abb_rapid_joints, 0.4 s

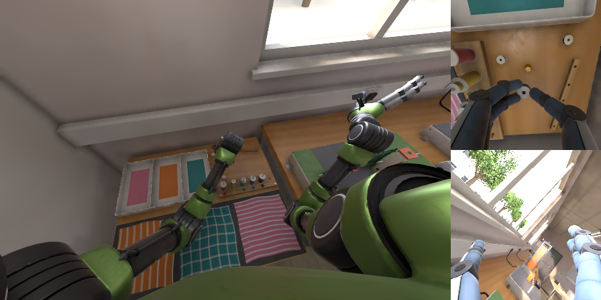R joints 48 13 136 15 -71 30, 463 -636 487, 49 -79 36, -68 -10 72, 126, tips 0 -75 146, 12 74 147, -12 74 147. L joints -41 20 98 -21 -83 -150, 520 -109 103, 0 0 -100, 99 -12 0, 11, tips 0 14 144, 12 -14 146, -12 -15 145. Torso joints 599. Base. Head -10 55. Camera 104 -15 791, 56 -10 -82, -17 -98 0
T_ROB_R: MoveAbsJ [47.7,13.5,136.2,14.7,-71.3,29.5], vmax, fine, tool0;
T_ROB_R: g_MoveTo 126.1;
T_ROB_R: Set_thumb [0.0,-74.9,145.6];
T_ROB_R: Set_index [11.5,73.7,146.7];
T_ROB_R: Set_middle [-11.5,73.7,146.7];
T_ROB_L: MoveAbsJ [-41.0,20.4,97.7,-21.3,-83.3,-150.3], vmax, fine, tool0;
T_ROB_L: g_MoveTo 10.9;
T_ROB_L: Set_thumb [0.0,13.7,143.6];
T_ROB_L: Set_index [11.5,-14.0,146.2];
T_ROB_L: Set_middle [-11.5,-14.5,145.3];
Set_torso [598.7];
Set_base [0.0,0.0,0.0];
Set_head [-10.0,55.1];

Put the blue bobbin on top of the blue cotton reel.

T_ROB_R: Set_thumb [0.0,-74.8,145.6];
T_ROB_R: Set_index [11.5,73.6,146.8];
T_ROB_R: Set_middle [-11.5,73.6,146.8];
T_ROB_L: MoveAbsJ [-50.6,22.1,99.8,-28.8,-91.8,-140.9], vmax, fine, tool0;
T_ROB_L: g_MoveTo 0.0;
T_ROB_L: Set_thumb [0.0,7.8,141.6];
T_ROB_L: Set_index [11.5,-8.0,144.2];
T_ROB_L: Set_middle [-11.5,-9.8,143.5];
